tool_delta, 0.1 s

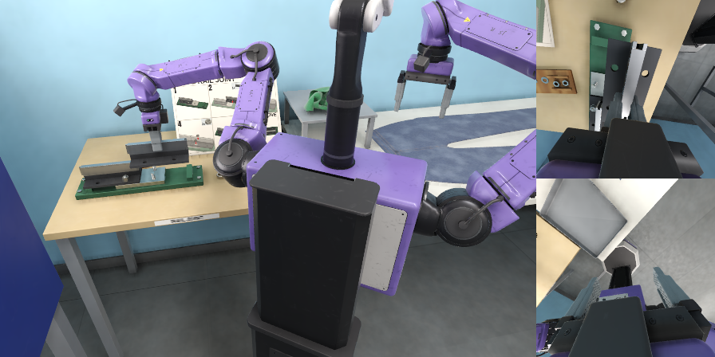R 370 359 834, 0 100 0, 91 0 -42, 94. L -354 549 1004, 0 100 -1, 20 -1 -98, 16. Base. Camera 1527, -1 56 83, 100 1 0

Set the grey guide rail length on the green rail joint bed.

R499502500500500500500 L518453508501500501484 B500500500
